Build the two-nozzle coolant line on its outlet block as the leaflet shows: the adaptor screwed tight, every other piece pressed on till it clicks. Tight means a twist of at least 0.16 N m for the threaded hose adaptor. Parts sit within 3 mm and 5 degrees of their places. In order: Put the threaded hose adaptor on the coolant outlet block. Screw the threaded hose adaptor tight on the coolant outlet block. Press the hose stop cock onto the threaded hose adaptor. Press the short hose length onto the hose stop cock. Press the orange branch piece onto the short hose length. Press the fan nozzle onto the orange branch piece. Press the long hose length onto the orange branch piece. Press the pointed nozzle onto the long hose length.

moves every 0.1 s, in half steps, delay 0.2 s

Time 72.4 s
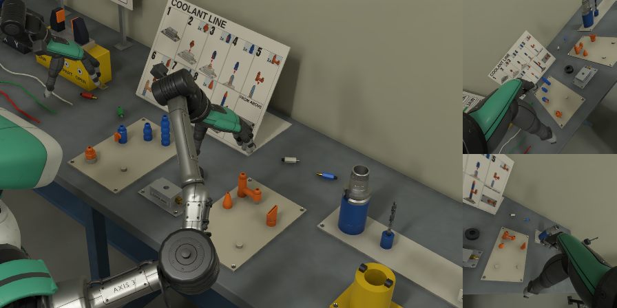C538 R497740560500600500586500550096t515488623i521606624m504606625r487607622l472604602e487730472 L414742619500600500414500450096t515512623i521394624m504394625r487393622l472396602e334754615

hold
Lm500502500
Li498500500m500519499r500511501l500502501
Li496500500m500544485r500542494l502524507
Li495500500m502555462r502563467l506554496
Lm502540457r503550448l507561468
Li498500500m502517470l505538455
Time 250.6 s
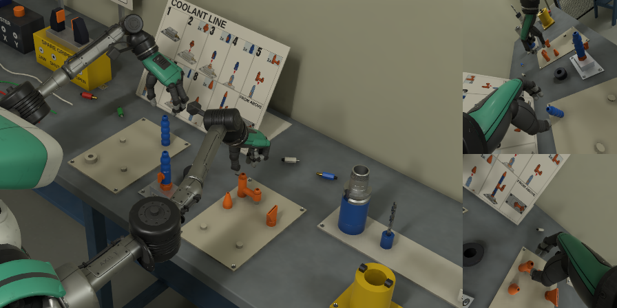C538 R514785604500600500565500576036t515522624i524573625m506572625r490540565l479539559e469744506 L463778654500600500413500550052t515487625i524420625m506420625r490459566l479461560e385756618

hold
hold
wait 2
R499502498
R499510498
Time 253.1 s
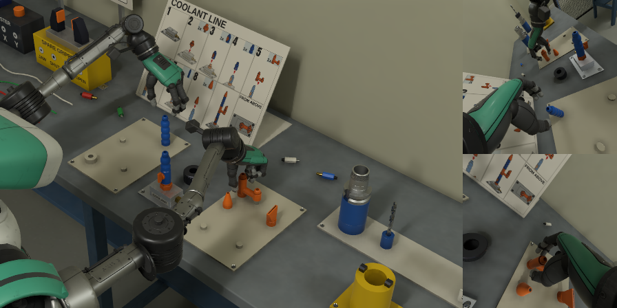C538 R513797604500600500565500576036t515522625i524572625m506572625r490540566l479539560e471750504 L463778654500600500413500550052t515487625i524420625m506420625r490459566l479461560e385756618

Rt500505500i500495500m500495500
Rt499505500i500495500m500495500
Rt499505500i500495500m500495500
Rt500501500i500495500m500495500
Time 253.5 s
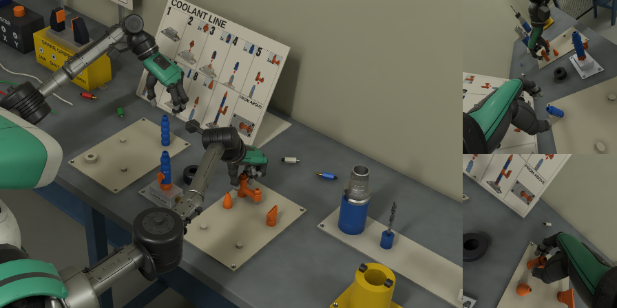C538 R513797604500600500565500576021t516529625i524565625m506565625r490540566l479539560e471750504 L463778654500600500413500550052t515487625i524420625m506420625r490459566l479461560e385756618

Ri500495500m500500499
Rt500503499i500498500m500499499
Rt500511497i499498499m500497499r500500499l500500499
Rt501516495i499496498m500493498r500500497l501500497
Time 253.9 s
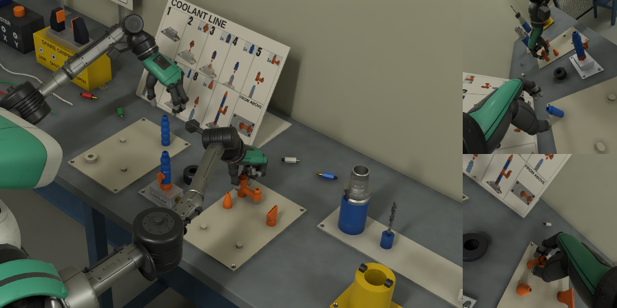C538 R513797604500600500565500576016t515530625i524560626m506562625r490540566l479539560e471750504 L463778654500600500413500550052t515487625i524420625m506420625r490459566l479461560e385756618

Ri499494498
Rt501513496r500500497l501501497
Rm499492497r500500497l501500497
Rl500500498
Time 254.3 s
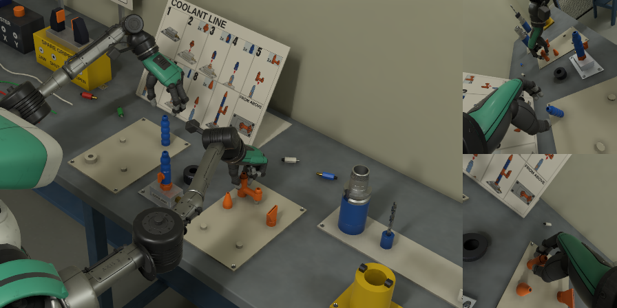C538 R513797604500600500565500576013t515533624i524560626m507562626r490540563l479539557e471750504 L463778654500600500413500550052t515487625i524420625m506420625r490459566l479461560e385756618

Rr500500497l500500498
hold
Rr500501497l500501498
hold
hold
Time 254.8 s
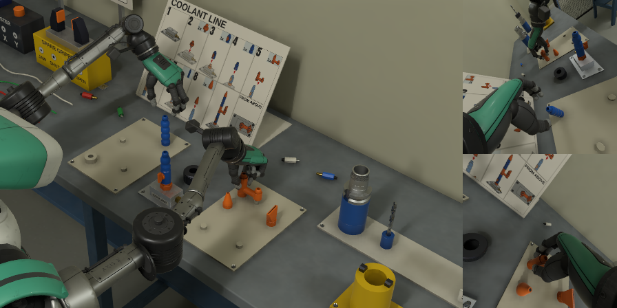C538 R513797604500600500565500576013t515533624i524560626m506562625r490541558l479540553e471750504 L463778654500600500413500550052t515487625i524420625m506420625r490459566l479461560e385756618

R499496498i499494498r500501498l500501498
R500490500
R500482500
R500474500r499502499l500501500 L499498498
R499462498
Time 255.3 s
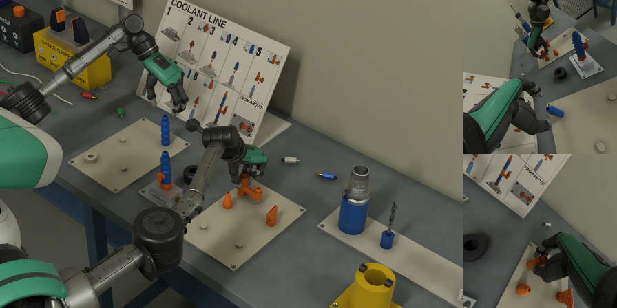C538 R513796604500600500565500576013t515533624i524560625m506562625r490542556l478541551e471749504 L463778654500600500413500550052t515487625i524420625m506420625r490459566l479461560e385756618

R499452498
R499446498
R499442498
R500436500
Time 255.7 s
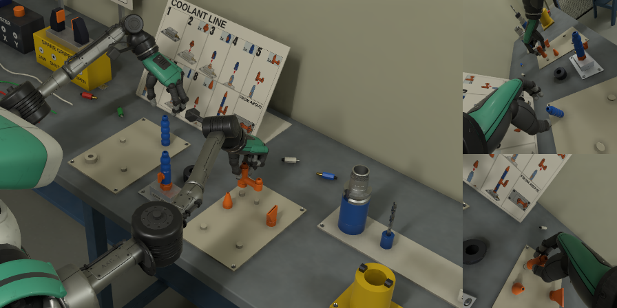C538 R513787604500600500565500576013t515533624i524560625m506562625r490543556l478542551e470745505 L463778654500600500413500550052t515487625i524420625m506420625r490459566l479461560e385756618

R498432501
R494430499
R487428497
R477428498
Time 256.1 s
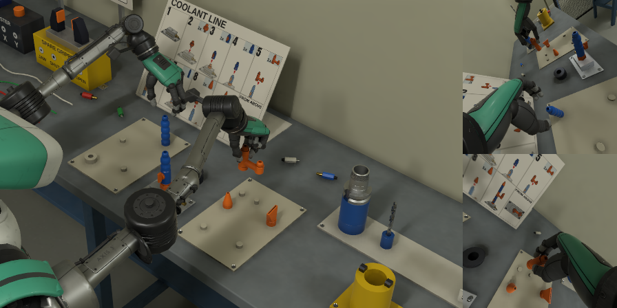C538 R512773604500600500565500576013t515533624i524560625m506562625r490543556l478542551e467738507 L463778654500600500413500550052t515487625i524420625m506420625r490459566l479461560e385756618

R466430500
R452442496
R438454494e517470473
R427468491i498493497e521472469
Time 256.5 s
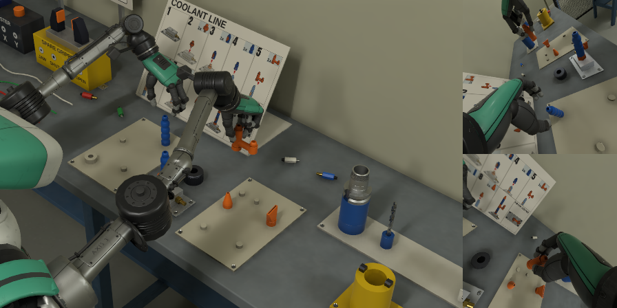C538 R505759604500600500565500576013t515533624i524560625m506562625r490543556l478542551e466731506 L463778654500600500413500550052t515487625i524420625m506420625r490459566l479461560e385756618

R421476490t502515496i498492497m500492497e515468474
R421488490t502517495m500491496e508472478
R424492493t502518494i499492497e503476487
R427498493
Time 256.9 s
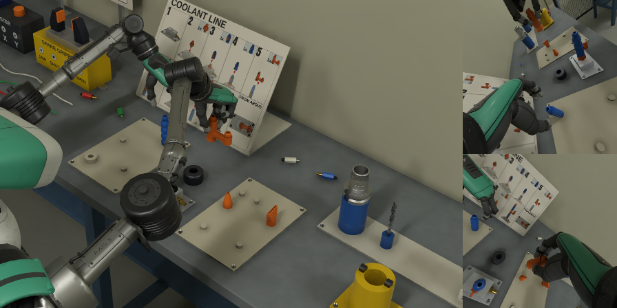C538 R490753602500600500565500576013t515533625i523560625m506561625r490543556l478542551e469724500 L463777654500600500413500550052t515487625i524420625m506420625r490459566l479461560e384755618

R434500493
R440502493
R444508495
R451516494t502515496i498493498m500492497
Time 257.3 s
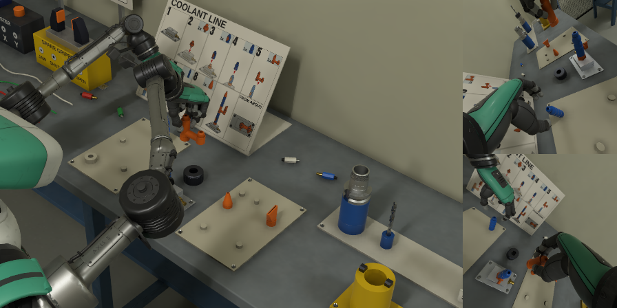C538 R477754601500600500565500576013t515533624i524560625m506561625r490543556l478542551e469722499 L463778654500600500413500550052t515487625i524420625m506420625r490459566l479461560e385756618

R461524496t501512496i499494498m500493497
R476528496
R489526499t501513496i499494498
R499520498
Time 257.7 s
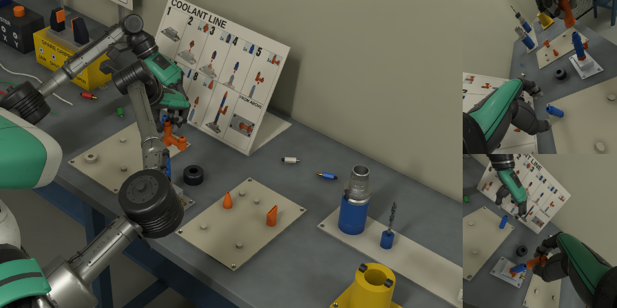C538 R467758600500600500565500576013t515532625i524560625m507561625r490543556l478542551e469722498 L463778654500600500413500550052t515487625i524420625m506420625r490459566l479461560e385756618

R500514497
hold
hold
hold
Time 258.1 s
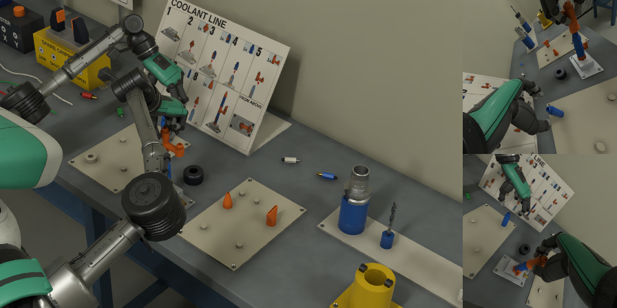C538 R467762600500600500565500576013t515532624i524559625m507561625r490543556l478542551e470723498 L463778654500600500413500550052t515487625i524420625m506420625r490459566l479461560e385756618

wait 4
R500500500499502498500t502515496
R498500501499502496500i499494498
R498500504499502493500m499492497
R497500503499504493500i498493498
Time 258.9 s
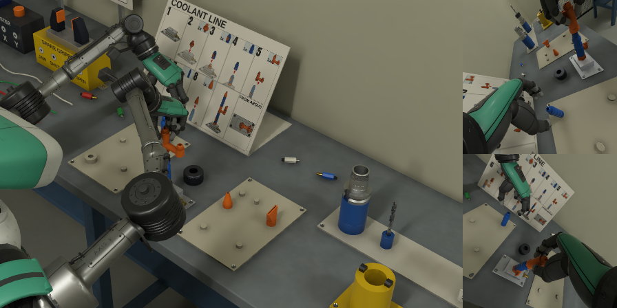C538 R467762600501600499566500575013t515532625i524560625m507561625r490543556l478542551e470723498 L463778654500600500413500550052t515487625i524420625m506420625r490459566l479461560e385756618

R497502503499504496500
hold
R500502500500500497500
R500502500
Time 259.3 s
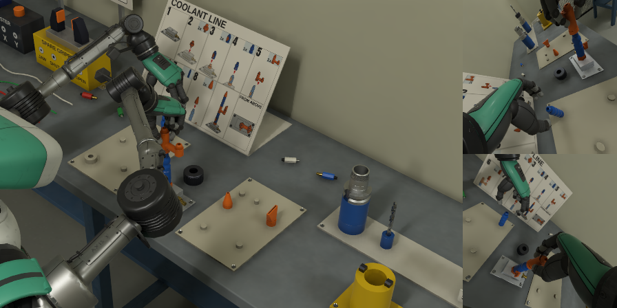C538 R467762601504600499567498574013t515532625i523560625m506561625r490543556l478542551e469723500 L463778654500600500413500550052t515487625i524420625m506420625r490459566l479461560e385756618

hold
R498502501
hold
R500502500
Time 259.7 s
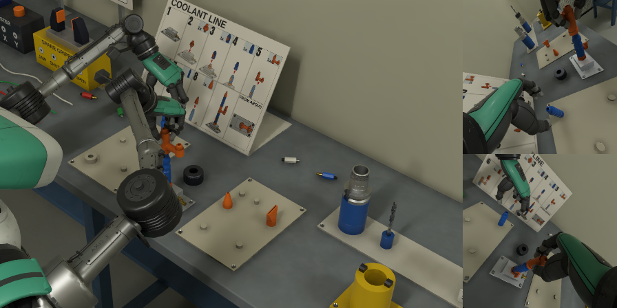C538 R467763601506600499567497574013t515532625i523560625m506561625r490543556l478542551e468723500 L463778654500600500413500550052t515487625i524420625m506420625r490459566l479461560e385756618

R500502500
R500504500
hold
R500504500
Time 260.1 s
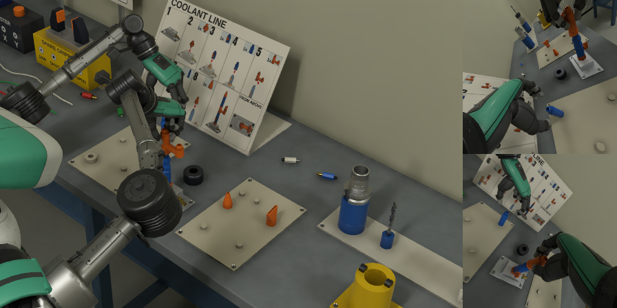C538 R467763601505600499567497574013t515532625i523560625m506561625r490543556l478542551e468723500 L463778654500600500413500550052t515487625i524420625m506420625r490459566l479461560e385756618

hold
R500504500
Rt501517494i499492497
R500502500t500515496i499493498
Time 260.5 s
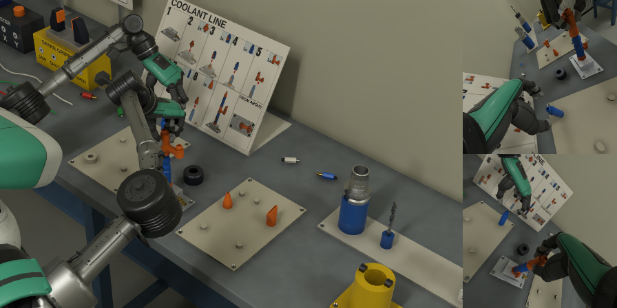C538 R467764601505600499567497574013t515532625i523560625m506561625r490543556l478542551e469723500 L463778654500600500413500550052t515487625i524420625m506420625r490459566l479461560e385756618

R500502500
R500504500
Rt502515495
R500504500
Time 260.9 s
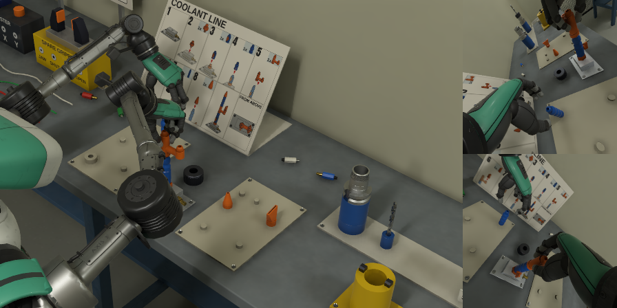C538 R467765601505600499567497574013t514532625i523559625m506561626r490543556l478542551e469724500 L463778654500600500413500550052t515487625i524420625m506420625r490459566l479461560e385756618

Rt502517494i499493497m500491496
R500504500t502519494i499492497m500490496
R498504501t503521493i499491497m499490495
R498506501
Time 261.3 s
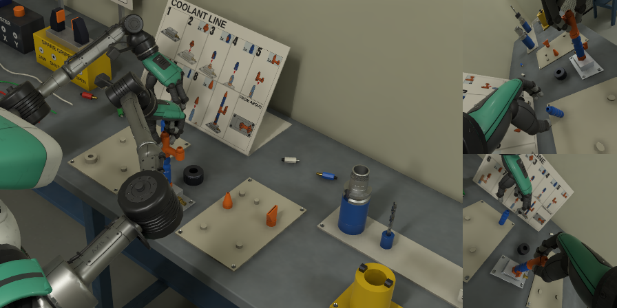C538 R467765601505600499567497574013t514532625i524559625m507561625r490543556l478542551e469724500 L463778654500600500413500550052t515487625i524420625m506420625r490459566l479461560e385756618

hold
R501506502i498492497m500490496
R501508502
R500508503
hold
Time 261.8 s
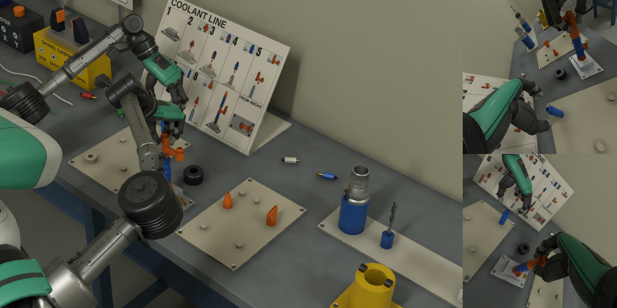C538 R467766601505600499567497574012t514532625i524558625m506561625r490543556l478542551e469724500 L463777653500600500413500550052t515487625i524420625m506420625r490459566l479461560e385756618

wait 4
R501504502
R501500502
R501498502
R501496502
L500500500
R500494503
hold
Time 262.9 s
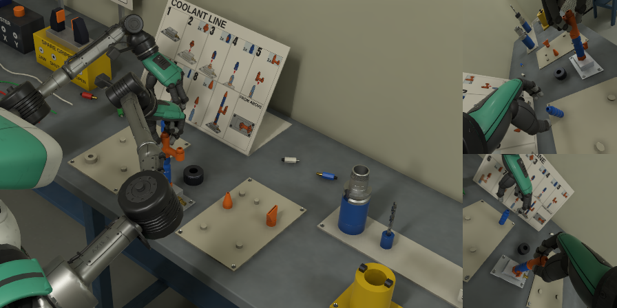C538 R467765601505600499567497574012t514532625i524558625m506561625r490543556l478542551e469724500 L463778654500600500413500550052t515487625i524420625m506420625r490459566l479461560e385756618

hold
hold
Rt504522492
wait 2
Rt502511497i499496499m500495498
Rt499500500i500499500m500499500
R500496503t500499500i500501500m500501500
Rt500499500i500502500m500502500
Rt500499500i500503500m500503500
Rt501499500i500503500m500503500
Rt501493499i500509500m500508500r500498504l501498502
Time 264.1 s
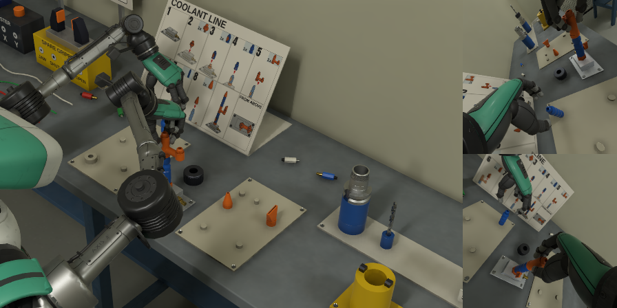C538 R467765601505600499567497574018t514529625i524560625m506562626r490543556l478542551e469724500 L463778654500600500413500550052t515487625i524420625m506420625r490459566l479461560e384756618

Rt501487499i500514500m500512500l500499503
Rt501490499r500498507l501498505
Ri500507500l500499504
Rt500499500i500503500r500500504
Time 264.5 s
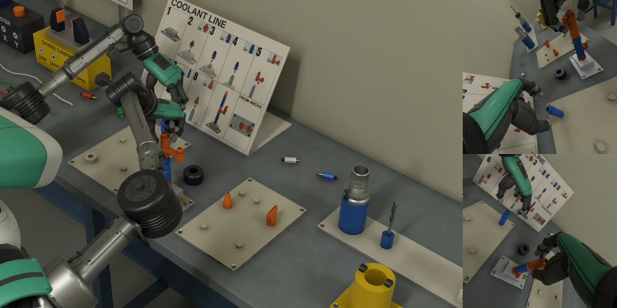C538 R467765601505600499567497574032t515522625i524569625m506570626r490541559l478541553e469724500 L463778654500600500413500550052t515487625i524420625m506420625r490459566l479461560e384756618

Rt500501500i500500501m500500499r500500502l500500502
R499496498t500497500i500504500m500504499r500500502
R499492498l501500502
R499484498r500500502
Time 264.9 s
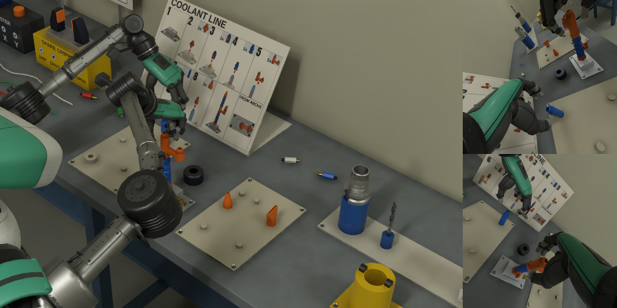C538 R467765601505600499567497574044t515517624i524576626m506576625r490541564l478540558e469724500 L463778654500600500413500550052t515487625i524420625m506420625r490459566l479461560e385756618

R499476498i500501500
R500466497l500499501
R500458497
R503452497
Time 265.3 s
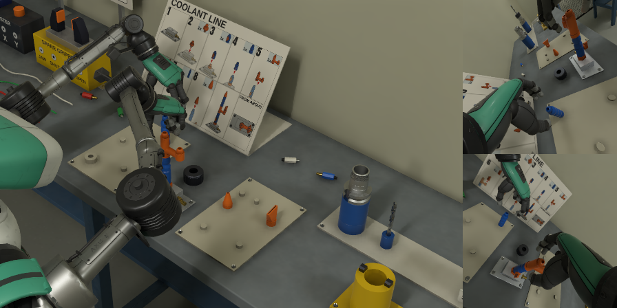C538 R466761601505600499567497574050t515514624i524579625m506580625r490541566l479540559e468722500 L463778654500600500413500550052t515487625i524420625m506420625r490459566l479461560e385756618

R509450495
R528458490
R550472485501498502500
R566484479
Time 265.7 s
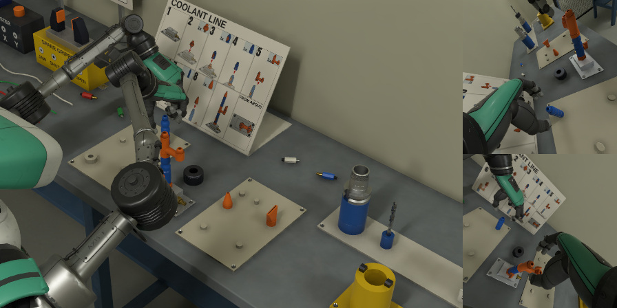C538 R468751600506600499567497574051t515514624i524579625m506580625r490541566l478539560e466719500 L463778654500600500413500550052t515487625i524420625m506420625r490459566l479461560e385756618

R575494474501496502500
R578500471
R579500470502496499500
R581500469
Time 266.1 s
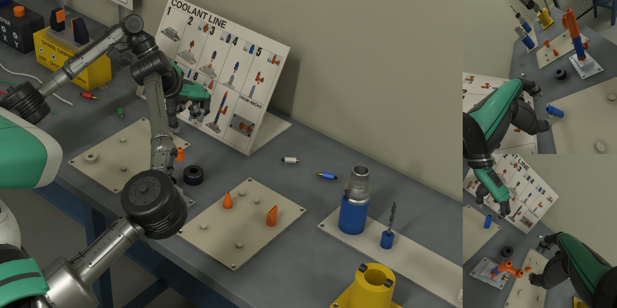C538 R482749596504600500565497576051t515514624i524579625m506580625r490541566l478539560e471719495 L463778654500600500413500550052t515487625i524420625m506420625r490459566l479461560e385756618

R582504468503498500500
R585508468503498500500
R585512468503496500500
R584518469
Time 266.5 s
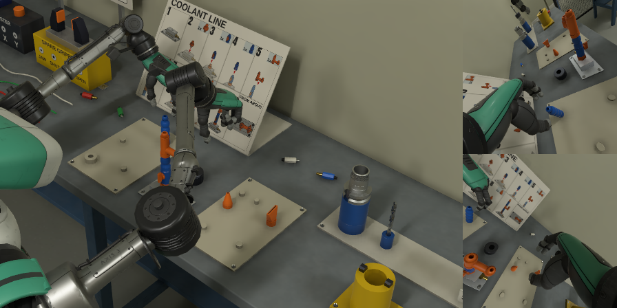C538 R499749589505600501564496577051t515514624i524579625m506580625r490541566l478539560e477722488 L463778654500600500413500550052t515487625i524420625m506420625r490459566l479461560e384756618

R581522472502496499500
R575534474502496499500
R569544476
R557556481503498500500
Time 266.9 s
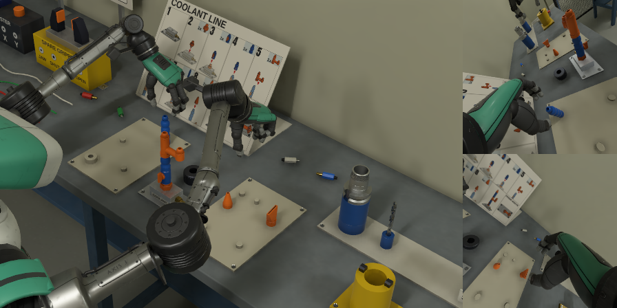C538 R517753583505600503562495579051t515514624i524579625m506580625r490541566l478539560e482726482 L463778654500600500413500550052t515487625i524420625m506420625r490459566l479461560e384756618

R542564485503496500500
R528568490
R515568496
R507566499503498500500
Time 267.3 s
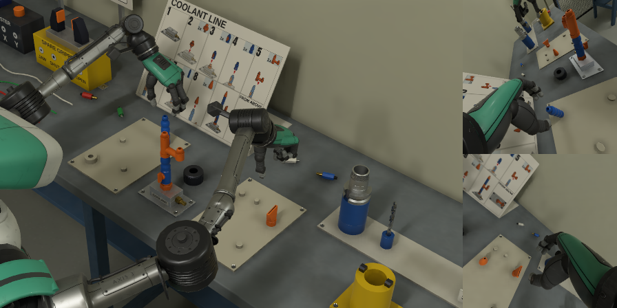C538 R528768579504600504560494580051t515514624i524579625m506580625r490541566l478539560e486735478 L463778654500600500413500550052t515487625i524420625m506420625r490459566l479461560e384756618

R504562499
R503554497500498500500
R500548497500498500500
R499540496
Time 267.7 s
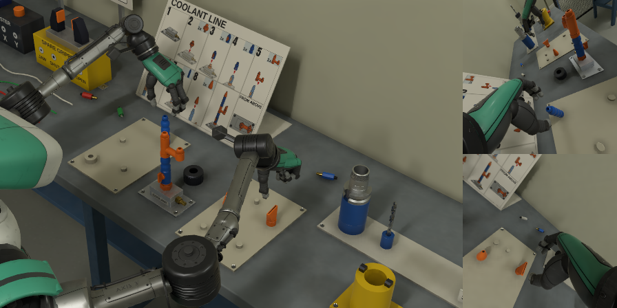C538 R530781579504600505559494581051t515514624i524579625m506580625r490541566l478539560e488741476 L463778654500600500413500550052t515487625i524420625m506420625r490459566l479461560e384756618

R500534497502498499500
R499526498
R498518501
hold
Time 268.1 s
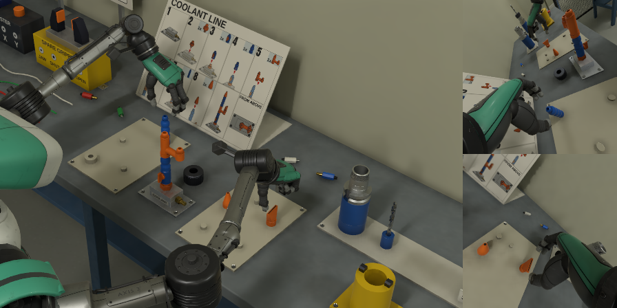C538 R530789578504600505558493582051t515514624i524579625m506580625r490541566l478539560e489745475 L463778654500600500413500550052t515487625i524420625m506420625r490459566l479461560e385756618

R500502500
hold
hold
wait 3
R499502498
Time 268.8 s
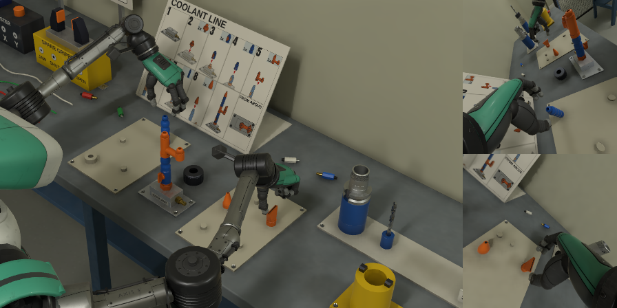C538 R530790579504600505558493581051t515514624i524579625m506580625r490541566l478539560e489745475 L463778654500600500413500550052t515487625i524420625m506420625r490459566l479461560e385756618

R497506500
R500510500
R501514502
R500520500
R500524500
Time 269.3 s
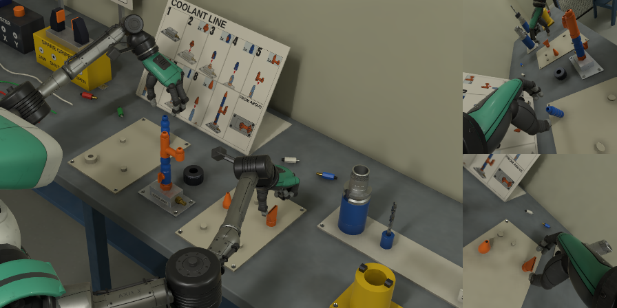C538 R530792579504600505558493581051t515514624i524579625m506580625r490541566l478539560e489746475 L463778654500600500413500550052t515487625i524420625m506420625r490459566l479461560e385756618

R500524500
R500526500
R500526500
R500524500
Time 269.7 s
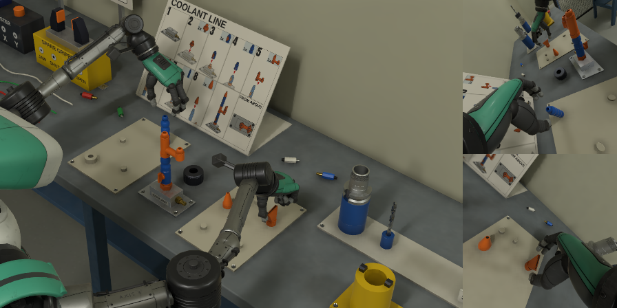C538 R530797579504600505558493581051t515514624i524579625m506580625r490541566l478539560e489748475 L463778654500600500413500550052t515487625i524420625m506420625r490459566l479461560e385756618

R500520500
R500518500
R500514500
R499510498
